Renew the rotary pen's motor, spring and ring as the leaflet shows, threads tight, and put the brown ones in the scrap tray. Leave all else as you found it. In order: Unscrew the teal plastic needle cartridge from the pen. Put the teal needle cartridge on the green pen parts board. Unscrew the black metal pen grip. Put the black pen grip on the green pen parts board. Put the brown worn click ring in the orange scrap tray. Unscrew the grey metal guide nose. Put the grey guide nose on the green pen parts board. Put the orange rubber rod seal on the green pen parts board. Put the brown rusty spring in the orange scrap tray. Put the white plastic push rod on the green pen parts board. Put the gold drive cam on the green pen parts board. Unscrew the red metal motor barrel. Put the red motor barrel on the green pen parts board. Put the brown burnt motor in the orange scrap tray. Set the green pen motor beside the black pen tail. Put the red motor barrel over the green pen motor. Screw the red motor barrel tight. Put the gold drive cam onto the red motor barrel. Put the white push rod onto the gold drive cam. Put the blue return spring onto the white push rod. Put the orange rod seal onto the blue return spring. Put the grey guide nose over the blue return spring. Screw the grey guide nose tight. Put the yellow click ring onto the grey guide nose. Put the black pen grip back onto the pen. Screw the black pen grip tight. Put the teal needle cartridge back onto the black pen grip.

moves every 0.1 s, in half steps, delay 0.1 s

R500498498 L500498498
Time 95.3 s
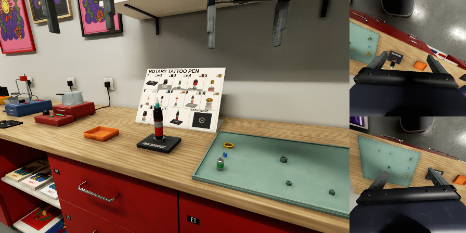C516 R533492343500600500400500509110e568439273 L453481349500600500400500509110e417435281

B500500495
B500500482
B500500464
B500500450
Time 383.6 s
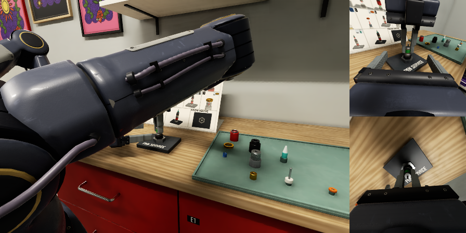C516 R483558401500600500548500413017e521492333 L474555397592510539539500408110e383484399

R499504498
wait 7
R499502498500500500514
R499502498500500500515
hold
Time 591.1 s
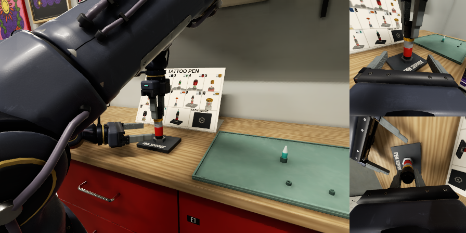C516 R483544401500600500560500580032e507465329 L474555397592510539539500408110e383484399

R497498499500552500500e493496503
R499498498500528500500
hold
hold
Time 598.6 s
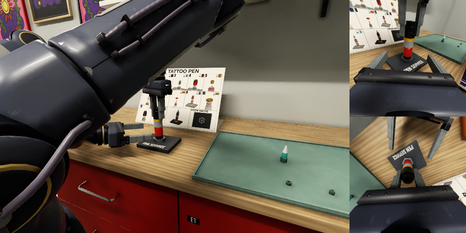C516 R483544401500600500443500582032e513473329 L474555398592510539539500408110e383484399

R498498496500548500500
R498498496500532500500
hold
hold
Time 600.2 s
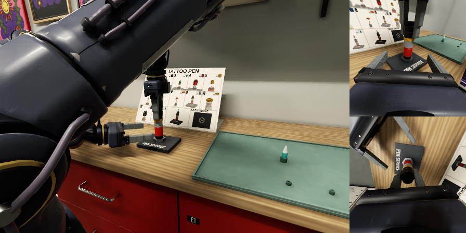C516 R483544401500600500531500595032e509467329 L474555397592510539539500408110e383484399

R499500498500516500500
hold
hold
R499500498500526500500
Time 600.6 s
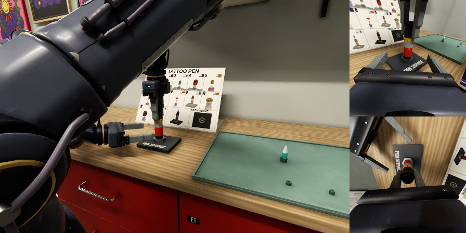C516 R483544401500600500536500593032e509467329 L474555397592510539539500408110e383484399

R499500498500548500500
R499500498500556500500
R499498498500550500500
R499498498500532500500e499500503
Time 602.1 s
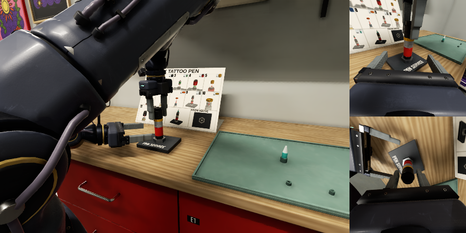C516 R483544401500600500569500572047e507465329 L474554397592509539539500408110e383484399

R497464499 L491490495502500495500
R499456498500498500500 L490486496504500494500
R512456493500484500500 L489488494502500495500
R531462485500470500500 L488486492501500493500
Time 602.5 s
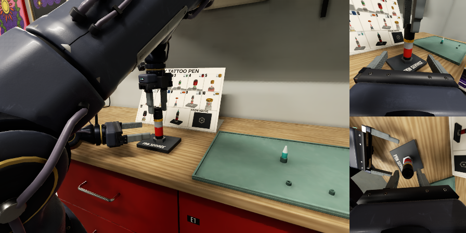C516 R484536401500600500568500573047e506462327 L472553397592506539539500408110e382485399

R549478477500462500500 L487486490503500492500
R559494475500460500500e531508470 L488488492504500494500
R565502473500462500500 L488488492502500495500
R566502472500462500500 L488486492501500493500
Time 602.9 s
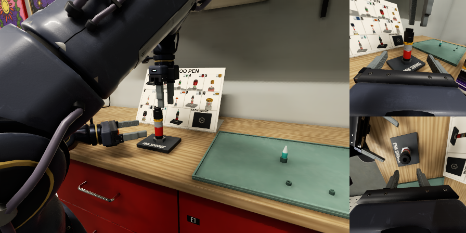C516 R495533397500600500545500589047e511463320 L469550395592501539539500408110e380485400

R563502474500462500500 L488486492503500492500
R563506474500462500500e528512473 L489488494504500494500
R566506472500460500500 L487488495504500494500
R566506472500460500497 L487488495501500493500
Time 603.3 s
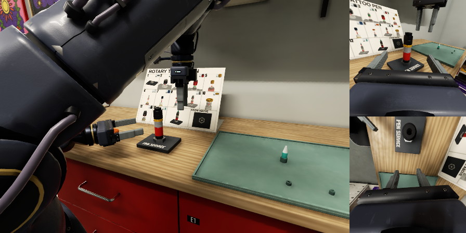C516 R509534391499600500518500598047e517464313 L467548394592496539539500408110e379486400

R563504474500462500507 L489492494502500495500
R563506474499462498505e524516475 L491492495
R564508471499462498500 L494496496501500497500
R566510470500460500504
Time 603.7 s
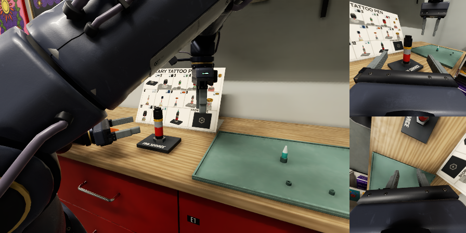C516 R523535386500600500489500599043e522467307 L465546393592492539539500408110e378487401

R564508471500460500500
R564508471500460500500
R562510472500462500500e522522480
R562512472502462499496
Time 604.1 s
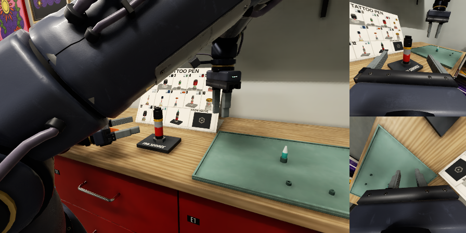C516 R537538380499600500461500592039e526470302 L465546393592492539539500408110e378487401

R565514473501460497500
R565514473499460498497
R561516474500462500500
R561516474500462500500e518530490
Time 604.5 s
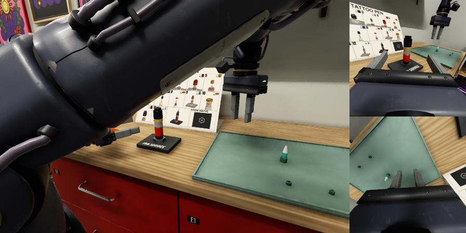C516 R551541374500600500436500577032e530474299 L465546393592492539539500408110e378487401

R562516472499460498500
R560518473499460498500
R559522475500460500500
R557528476500462500503
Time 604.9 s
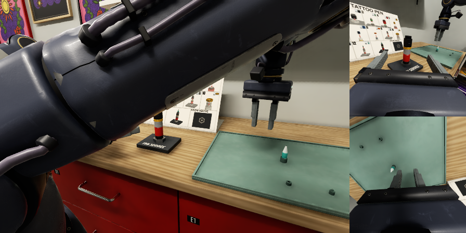C516 R564545369500600500417500555032e533480297 L465546393592492539539500408110e378487401

R552536478500462500500
R545542479501460497500e517542499
R529546486501462497500
R512548493500464500503
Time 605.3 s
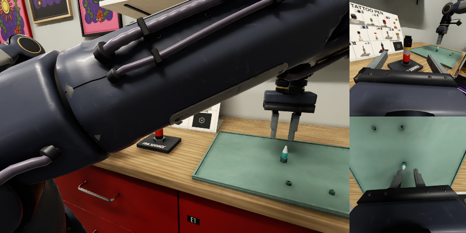C516 R575554365500600500404500529035e536488297 L465546393592492539539500408110e378487401

R501544497500476500495
R499538498
R497528499
R497518499499500498505
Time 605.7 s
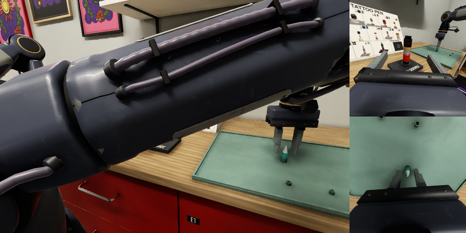C516 R577563364499600500401500515035e538492297 L465546393592492539539500408110e378487401

hold
hold
R497498499
hold
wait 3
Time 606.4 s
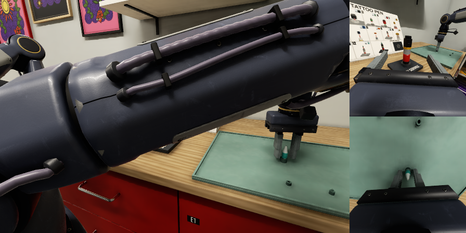C516 R577565364500600499401500515030e538493297 L465546393592492539539500408110e378487401

hold
hold
hold
hold
R497496499500500500490
R496494500500500500470
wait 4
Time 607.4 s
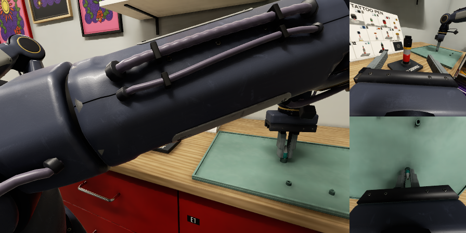C516 R576565364500600499401500515012e538492297 L465546393592492539539500408110e378487401

hold
R497488499
R497476499502498499500
R496460500502486499500
R494452500500472500500
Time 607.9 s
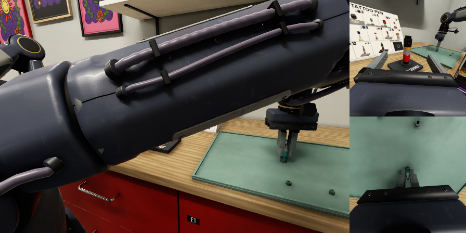C516 R576562364500600500401500514012e537490296 L465546393592492539539500408110e378487401

R481442506500464500500e494482502
R466438512500462500500
R452442516500462500500
R443450520500462500500
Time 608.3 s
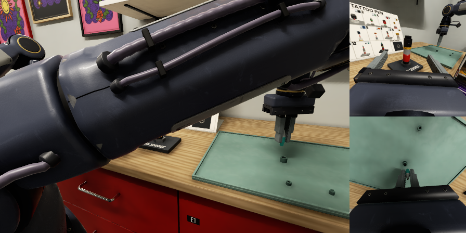C516 R571550366500600500401500487012e535484296 L465546393592492539539500408110e378487401

R438460522500464500500
R433462526500462500500e493484509
R433468526500462500500
R435470525500462500500
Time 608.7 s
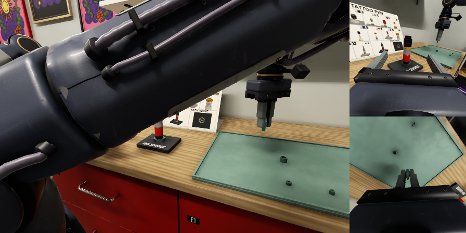C516 R558541371500600500408500460012e533480297 L465546393592492539539500408110e378487401

R432474524500462500500
R428476526500462500500
R428476526500464500500
R427476527500464500500e493498525
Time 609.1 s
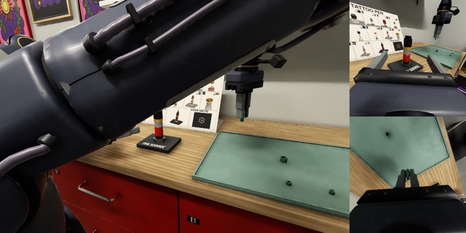C516 R544536377501600500423501436012e531476300 L465546393592492539539500408110e378487401

R430480525498464501500
R432484524499462503500
R431482527501462502500
R430484525502464499500
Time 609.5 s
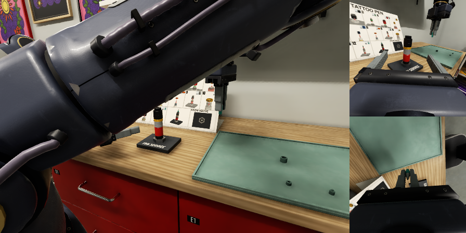C516 R530532383500600500443499418012e529476305 L465546393592492539539500408110e378487401

R428484526500464500500
R427482527500462500500e488504538
R427484528500462500500
R431488527500464500500
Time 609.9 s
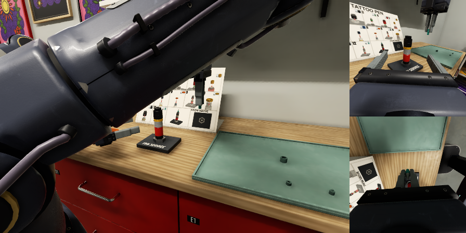C516 R514529389500600500468500405012e526475312 L465546393592492539539500408110e378487401

R431490527501464502500
R430492525501462502500e481510543
R430494525500462500500 L499498498
R429494523502462499500
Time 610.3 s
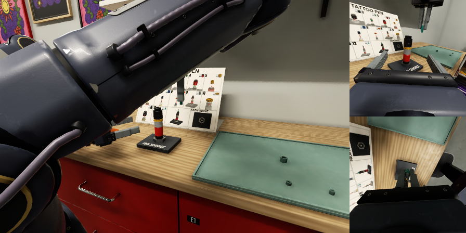C516 R500528395500600500496500400012e521476321 L465546393592492539539500408110e378487401

R437496520502464499500
R445498519500464500500e481514538
R455500517500464500500
R462504514500462500500
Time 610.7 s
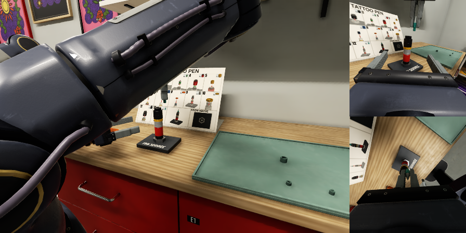C516 R487527399500600500523500403012e517478329 L465546393592492539539500408110e378487401

R477510507500462500500
R492514501500466500500
R497510499501478502500
R499502498
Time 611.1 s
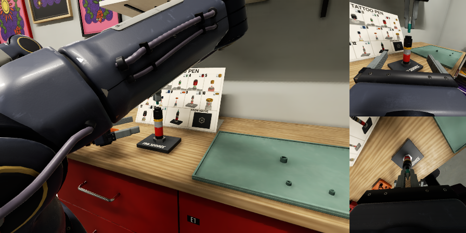C516 R483529401500600500547500412012e516480331 L465546393592492539539500408110e378487401

hold
hold
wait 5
R497502499
R497506499
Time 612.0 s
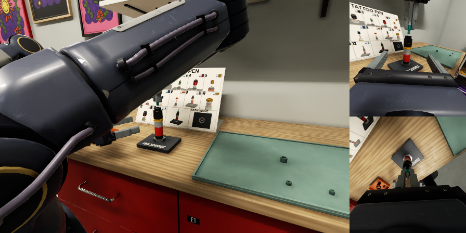C516 R483530401499600500548500412012e517480331 L465546393592492539539500408110e378487401

R497506499
R499504498
R499504498
R499504498
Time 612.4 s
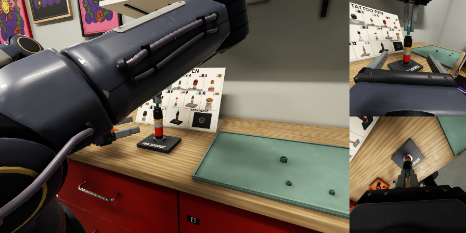C516 R483531401499600500548500412012e517481331 L465546393592492539539500408110e378487401

R497504499
R497506499
hold
R499502498
